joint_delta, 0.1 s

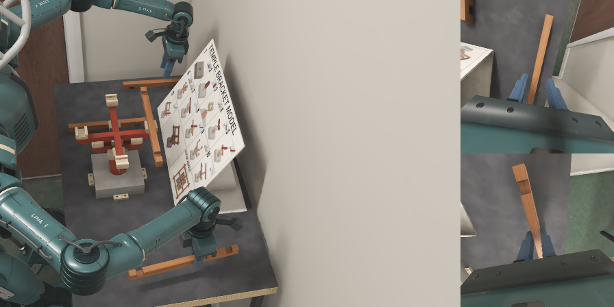R joints 90 56 -97 88 -90 82 25, 502 -336 905, 0 0 -100, 11 -99 0, 15. L joints 94 39 -111 54 -74 90 11, 550 363 905, -21 1 -98, 3 100 0, 38. Torso joints 380. Base. Camera 233 -1152 2200, 24 64 -73, 96 -24 11

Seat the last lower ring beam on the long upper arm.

R504500502500502505500493
